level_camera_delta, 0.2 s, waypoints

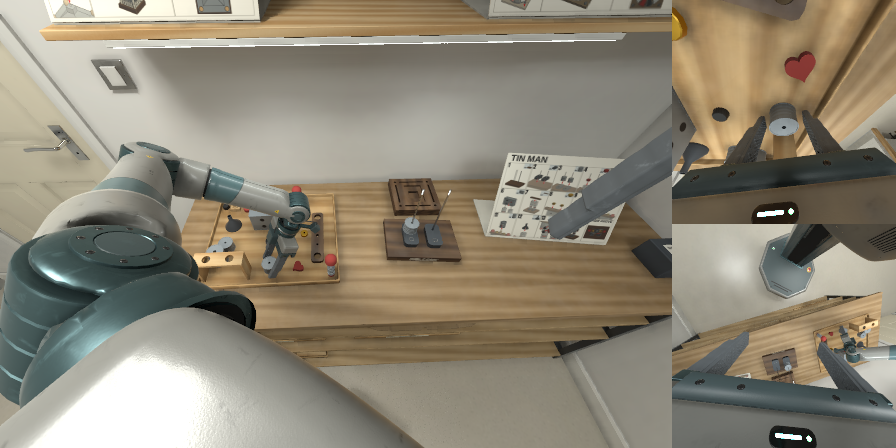R 297 224 146, -18 98 8, -92 -19 35, 128. L -220 765 443, -43 88 -18, 39 0 -92, 68. Base. Head 36 51. Camera 1584, 0 78 63, 100 0 0

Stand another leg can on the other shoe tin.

R500500500 L500499501500500500473 B500500500
